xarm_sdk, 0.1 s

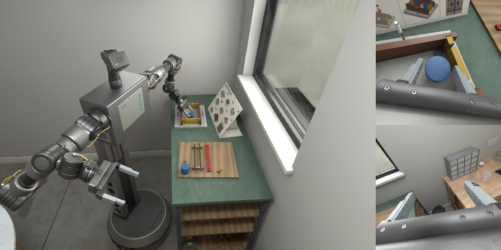R 460 -473 557, 93 21 -31, 21 -98 -1, 110. L 207 627 80, 71 -2 -70, -3 -100 0, 66. Base. Camera 853 -840 1229, -33 71 -62, 91 42 0
right.set_servo_cartesian([460.4, -472.8, 556.9, -177.8, -71.7, 10.2])
right.set_gripper_position(850)
left.set_servo_cartesian([206.7, 626.8, 80.3, 179.7, -45.5, -1.3])
left.set_gripper_position(511)
base.move(0.0, 0.0, 0.0)

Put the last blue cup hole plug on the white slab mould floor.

right.set_servo_cartesian([460.4, -473.4, 556.6, -177.7, -71.7, 10.2])
left.set_servo_cartesian([214.3, 610.9, 122.2, 179.7, -45.5, -4.3])
left.set_gripper_position(604)
